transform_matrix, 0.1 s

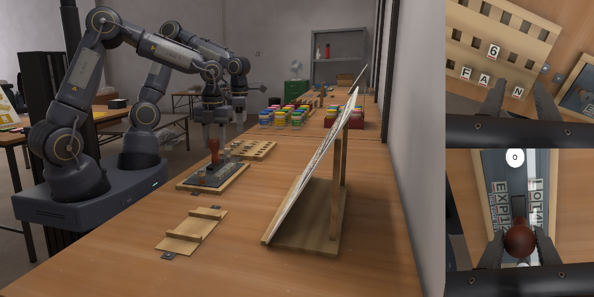R 400 79 106, 0 0 -100, 100 0 0, 39. L 403 315 112, 0 0 -100, 29 -96 0, 38. Base. Camera 798 -829 361, -37 89 -26, 93 37 -4
right matrix: 0.004 1.000 -0.002 0.400 1.000 -0.004 0.002 0.079 0.002 -0.002 -1.000 0.106; gripper: 0.039
left matrix: 0.958 0.288 -0.003 0.403 0.288 -0.958 -0.003 0.315 -0.004 0.002 -1.000 0.112; gripper: 0.038
base: 0.000 0.000 0.000

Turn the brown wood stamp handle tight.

right matrix: 0.288 0.958 -0.002 0.399 0.958 -0.288 0.002 0.079 0.001 -0.003 -1.000 0.106; gripper: 0.027
left matrix: 0.958 0.288 -0.003 0.403 0.288 -0.958 -0.002 0.315 -0.004 0.001 -1.000 0.112
